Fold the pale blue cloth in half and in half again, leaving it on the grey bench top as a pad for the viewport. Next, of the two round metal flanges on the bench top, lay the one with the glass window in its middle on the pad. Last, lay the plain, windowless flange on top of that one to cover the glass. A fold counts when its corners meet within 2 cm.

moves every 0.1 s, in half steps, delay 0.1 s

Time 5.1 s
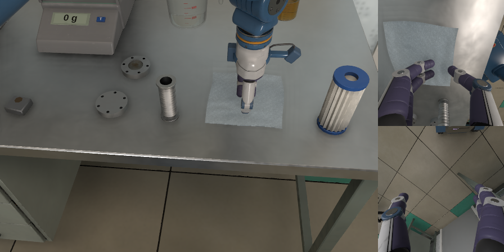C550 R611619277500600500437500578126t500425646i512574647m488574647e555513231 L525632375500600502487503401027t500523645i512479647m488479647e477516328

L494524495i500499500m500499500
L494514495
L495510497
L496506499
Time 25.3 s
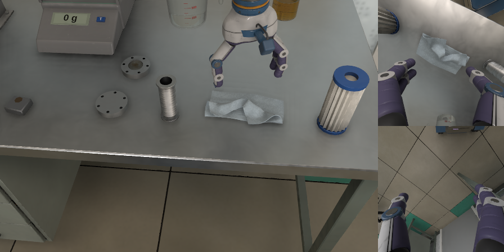C550 R611619277500600500437500578126t500425646i512574647m488574647e555513231 L526617380505600501402506481100t500559645i512442647m488442647e472509329

L495498506499534504500
L495498506499534504500
L495498506499532504500
L494496502499520504500
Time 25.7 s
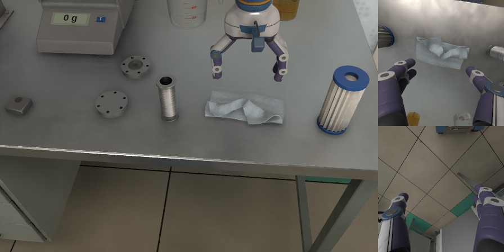C550 R611619277500600500437500578126t500425646i512574647m488574647e555513231 L526617381502600499400502506100t500559645i512442647m488442647e473513330

hold
L494498495
hold
hold
hold
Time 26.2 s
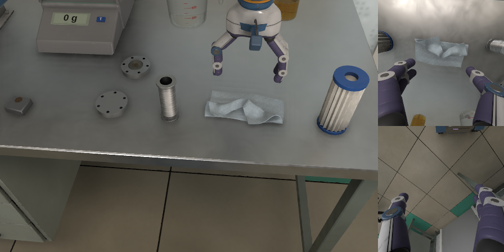C550 R611619277500600500437500578126t500425646i512574647m488574647e555513231 L526617382501600499401501512100t500559645i512442647m488442647e474514330

L494500495502484499500t500485500i500511500m500512500
L494502494502470499500t500484500
L494502494500464500500t500488500i500511500m500512500
L494502494500462500500i500511500m500512500
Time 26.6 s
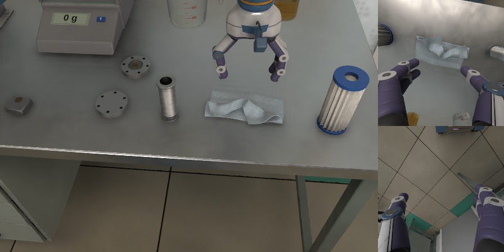C550 R611619277500600500437500578126t500425646i512574647m488574647e555513231 L526618381501600499400501499077t500546646i512451647m488452647e474514330

L494502494500462500500i500511500m500511500
L496502493502464499500t500498500i500510500m500505500
L496502493502464499500t500494500i500505500m500505500
L496502495500464500500t500501500m500502500
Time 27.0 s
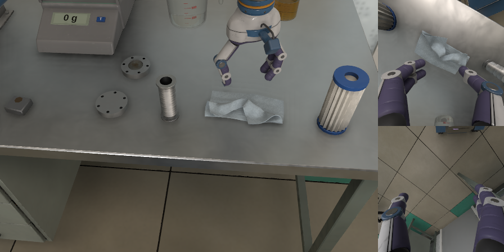C550 R611619277500600500437500578126t500425646i512574647m488574647e555513231 L526619381501600500404501472064t500544646i512463647m488462647e474514330

L494502495500462500500t500494499i500508499m500509499
L494502494500462500500t500495500i500501500m500501500
L496502493502464499500t500495500
L496502493502462499500
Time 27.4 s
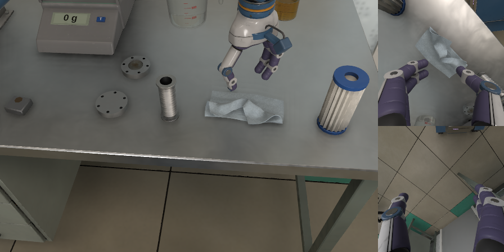C550 R611619277500600500437500578126t500425646i512574647m488574647e555513231 L527620380501600500415501447054t500538645i512467647m488467646e474514329

L494502494500464500500t500499500
L494502495500464500500
L496504495500464500500
L496504495502462499500
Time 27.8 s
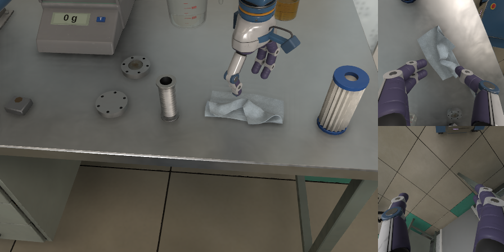C550 R611619277500600500437500578126t500425646i512574647m488574647e555513231 L527621379501600500433501426055t500537645i512465647m488465647e475514329

L496502493502462499500
L496502493500464500500
L496502493500464500500
L496504493500464500500
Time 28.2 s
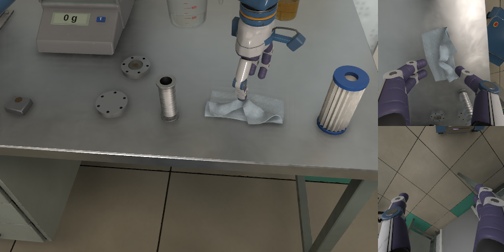C550 R611619277500600500437500578126t500425646i512574647m488574647e555513231 L527622379501600501455501411055t500537645i512465647m488465647e475514329

L496504493502464501500
L496504493502464501500
L496504493500462500500
L496504493500464500500
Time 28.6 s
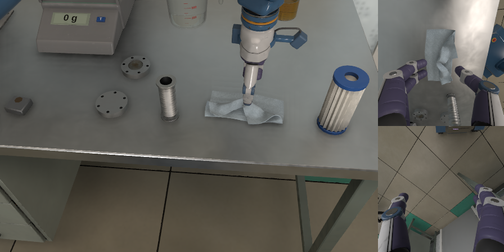C550 R611619277500600500437500578126t500425646i512574647m488574647e555513231 L527623378500600502481502402055t500537645i512465647m488465647e476515328

L496504495500464500500
L496502495502466499500
L494500495502478499500
hold
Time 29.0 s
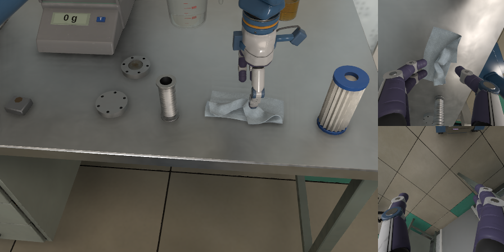C550 R611619277500600500437500578126t500425646i512574647m488574647e555513231 L528625377500600502505502400055t500537645i512465647m488465647e477516328

L493498496500498500500
hold
L495504497
L495534497
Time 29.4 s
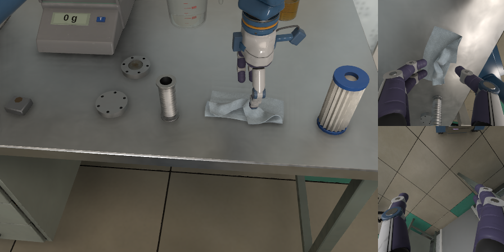C550 R611619277500600500437500578126t500425646i512574647m488574647e555513231 L528625377500600502507502400055t500537645i512465647m488465647e477515328

L495562497
L495558497
L495532497
L494518495
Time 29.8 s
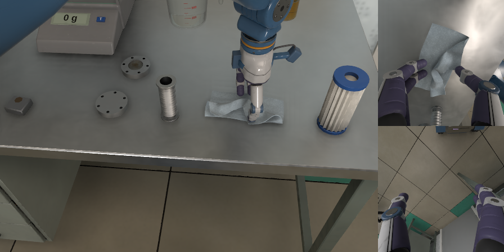C550 R611619277500600500437500578126t500425646i512574647m488574647e555513231 L528635377500600502507502400055t500537645i512465647m488465647e479523329

L492512494
L493508496501502502500
hold
hold
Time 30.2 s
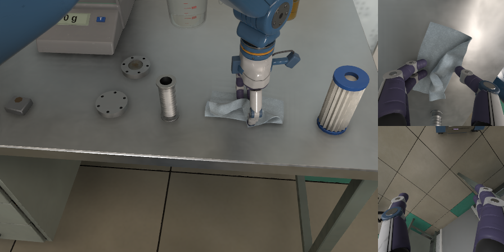C550 R611618276500600500437500578126t500425646i512574647m488574647e555513231 L528637377500600502506502400054t500536645i512465647m488465647e480526329

hold
Lt500504501i500496500m500496500
Lt500518500i500482499m500484500
L492504494500498500500t500534499i500466498m500473500
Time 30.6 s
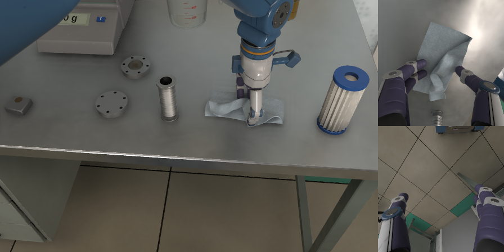C550 R611619276500600500437500578126t500425646i512574647m488574647e555513231 L528637377500600502506502400057t500538645i512463647m488463647e480526329

Lt500548493i500457495m500470500
Lt500534494i500470497m500477500
Lt500515496i500489500m500481498
Lt500497502i500503502m500486497
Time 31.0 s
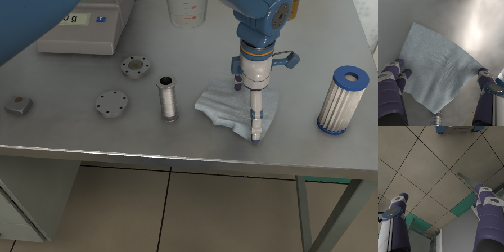C550 R611619277500600500437500578126t500425646i512574647m488574647e555513231 L528638377500600501507501400126t500584641i512420644m488429647e480526329

Lt500492504m500491497
Lt500493504m500499500
Li500502501m500506502
L492498494498500501500t500496502m500507502
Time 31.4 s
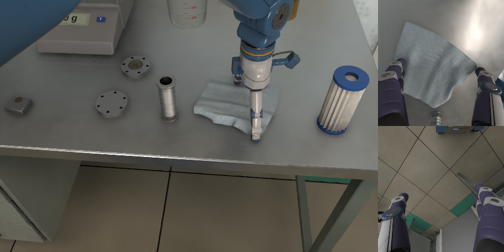C550 R611619277500600500437500578126t500425646i512574647m488574647e555513231 L528638377500600502507502400126t500578644i512425646m488419645e480526329

L493500496
Lt500497501
hold
hold
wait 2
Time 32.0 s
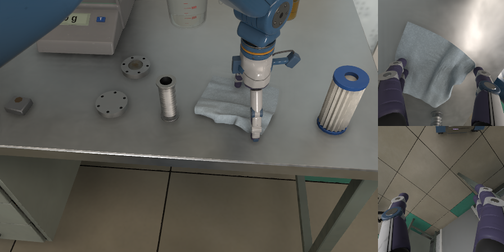C550 R611619277500600500437500578126t500425646i512574647m488574647e555513231 L528638377500600501507501400126t500575646i512426647m488426646e480526329

hold
Li500501500
Lt500499500
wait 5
Lt500500501
hold
hold
hold
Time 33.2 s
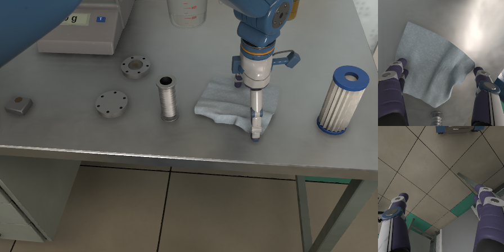C550 R611619277500600500437500578126t500425646i512574647m488574647e555513231 L528638377500600501507501400126t500575646i512426646m488426646e480526329

L491454497500508500500t500489499i500512500m500513500
L489412499500514500500
L490392501500518500500t500491499i500511500m500511500
L484406496501522502500t500493499i500504500
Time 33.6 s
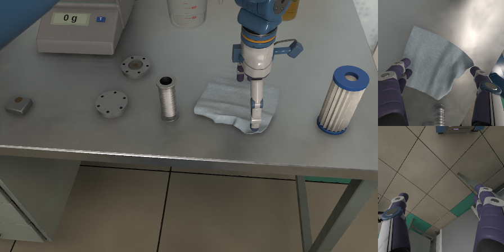C550 R611619277500600500437500578126t500425646i512574647m488574647e555513231 L528629378501600501502501400113t500566646i512436647m488436647e478519329

L487440498501528502500t500498500i500501500m500501500
L489474499498534501500t500492502i500510501m500511501
L492494500498536501500t500501500i500503500m500503500
L494496502500536500500t500498500i500503500m500503500
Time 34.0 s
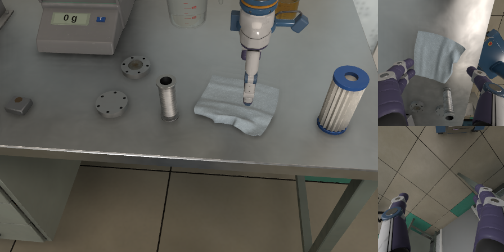C550 R611619276500600500437500578126t500425646i512574647m488574647e555513231 L526616378500600501482501402102t500560646i512441647m488441647e474510328

L492496500500536500500t500486500i500510500m500510500
L490496501500538500500t500498500i500501500m500501500
L490498501502538499500t500503499i500496500m500496500
L492498500502536499500i500493499
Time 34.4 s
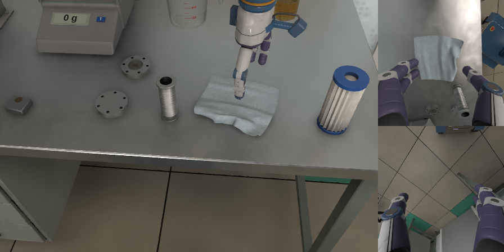C550 R611619277500600500437500578126t500425646i512574647m488574647e555513231 L526616379501600500456500410085t500551647i512449647m488450647e474510328

L492498500500536500500
L490498501500536500500
L488498502500536500500i500499500
L488496502500536500500
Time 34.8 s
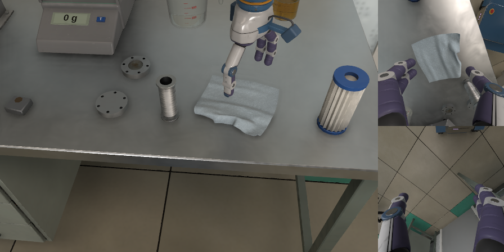C550 R611619277500600500437500578126t500425646i512574647m488574647e555513231 L525616379501600500433501426099t500559646i512443647m488443647e473510329

L490498501502536499500
L490498503502536499500
L490498503500536500500
L490498501500534500500
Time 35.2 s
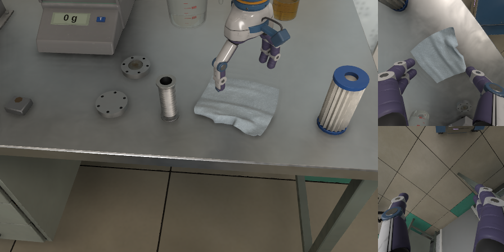C550 R611619277500600500437500578126t500425646i512574647m488574647e555513231 L524616380501600500415501447099t500559646i512442647m488443647e472510329

L489498499500522500500
L491496499
hold
hold
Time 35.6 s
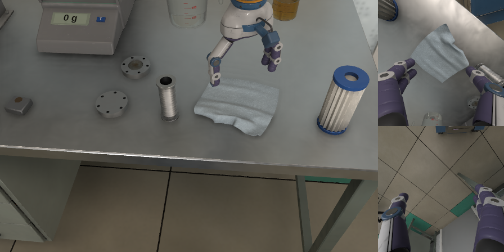C550 R611619277500600500437500578126t500425646i512574647m488574647e555513231 L523616381501600499408501462099t500559646i512442647m488443647e471510330

L493500498502484499500t500494500i500506500m500504500
L491504499502468499500t500488500i500512500m500510500
L491504499502462499500i500512500m500510500
L491506497500462500500t500492500i500512500m500511500
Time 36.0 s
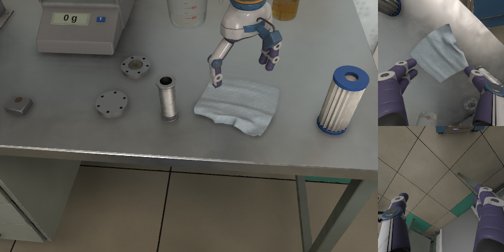C550 R611619277500600500437500578126t500425646i512574647m488574647e555513231 L523616381502600500412502452090t500553646i512447647m488446647e471510330

L491504497500464500500t500496500i500512500m500511500
L491504499502464499500t500496500i500512500m500511500
L489506499502462499500t500495500i500512500m500511500
L489506499502462499500t500493500i500512500m500512500
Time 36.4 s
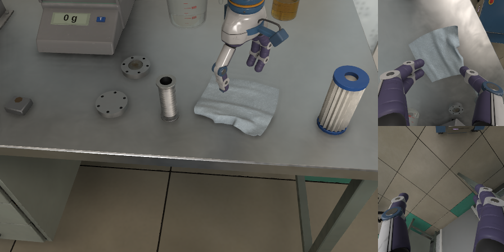C550 R611619277500600500437500578126t500425646i512574647m488574647e555513231 L522618381502600501429502430068t500545646i512462647m488460647e471511330

L489506499502464499500t500490500i500512500m500512500
L491506499502464499500t500488500i500505500m500511500
L491506497501462502500t500488500i500505500m500506500
L491504497501466502500t500495500i500501500m500502500
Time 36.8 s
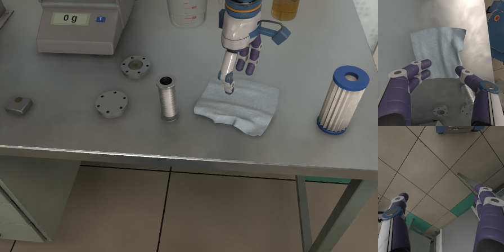C550 R611619277500600500437500578126t500425646i512574647m488574647e555513231 L521620381502600502450503413044t500535646i512474647m488473647e471511331

L491502499502478499500t500493498i500509498m500508498
Lt500495500i500501500m500502500
Lt500492498i500505499m500506498
Lt500498501i500498501m500498501
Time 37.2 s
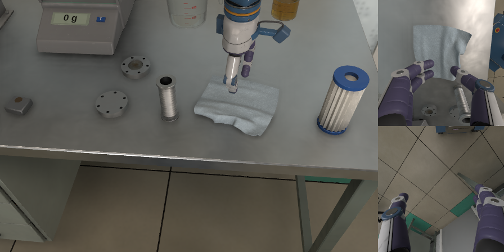C550 R611619277500600500437500578126t500425646i512574647m488574647e555513231 L521621381501600503465503406030t500526645i512479646m488479646e471511331

L495504497m500498500
L496542499
L496580499501500502500
L496574499i500499500
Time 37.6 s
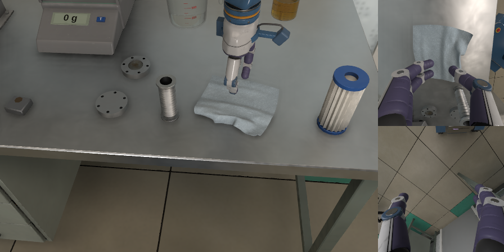C550 R611619277500600500437500578126t500425646i512574647m488574647e555513231 L521624381502600503465503406029t500524646i512478647m488478646e472514331

L496546499
L495524497
L494514495
L493508496
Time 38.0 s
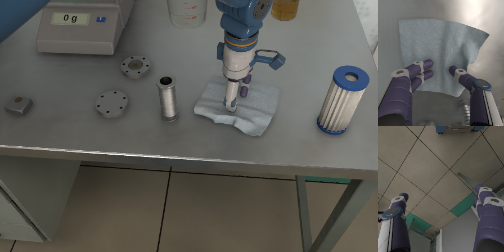C550 R611619277500600500437500578126t500425646i512574647m488574647e555513231 L521637382501600503465503406030t500524646i512477647m488477646e475523332

hold
Lt500501500
hold
hold
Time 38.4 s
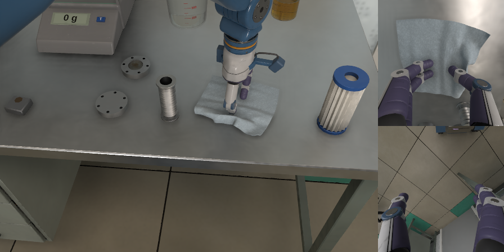C550 R611619276500600500437500578126t500425646i512574647m488574647e555513231 L521637381501600503465503406029t500523645i512477647m488477646e475524333

L496502499502486499500t500502501
L498502499502470499500
L498502501500464500500
L498502501501462502500
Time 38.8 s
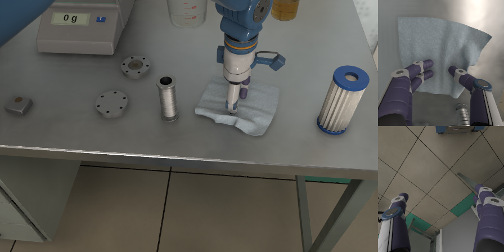C550 R611619276500600500437500578126t500425646i512574647m488574647e555513231 L522637382501600503475503403029t500523645i512477647m488477646e475524332

L498502499502462501500
L498502499502462499500
L498502499502462499500
L498504499501462502500
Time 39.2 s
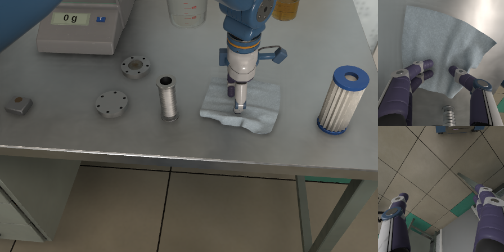C550 R611619276500600500437500578126t500425646i512574647m488574647e555513231 L522637382500600503501503400029t500524645i512477647m488477646e476525332

L498504499501462502500
L497504497501462502500t500502501
L496504495502462501500
L494506495502462501500
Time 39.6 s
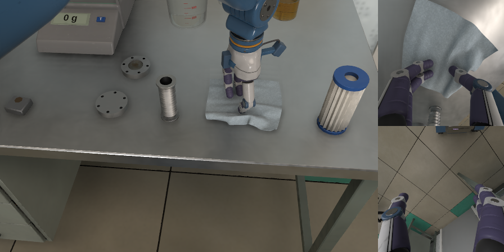C550 R611619276500600500437500578126t500425646i512574647m488574647e555513231 L523637382499600502528502404029t500524645i512477647m488477646e477527332

L494506494501462502500
L494508494499462502500
L492508494499462502500
L491508492501462502500
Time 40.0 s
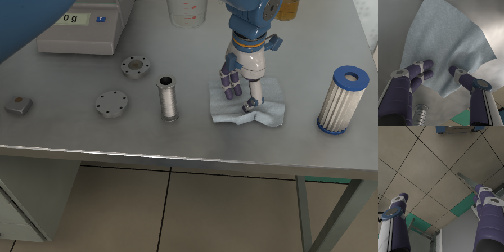C550 R611619276500600500437500578126t500425646i512574647m488574647e555513231 L524637382498600502552503415029t500524645i512477647m488477646e478528332

L490508488501462504500
L488510487499462504500
L488510487497462505500
L486512488497466503500
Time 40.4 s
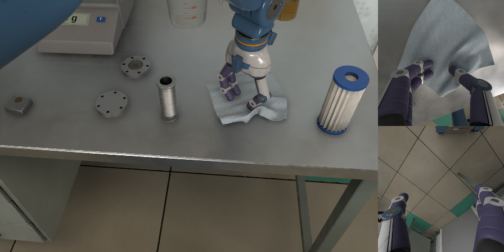C550 R611619276500600500437500578126t500425646i512574647m488574647e555513231 L525637383498600502573503432030t500524645i512477647m488477646e478529332

L485512486499478502500
hold
hold
L483512484497498505500
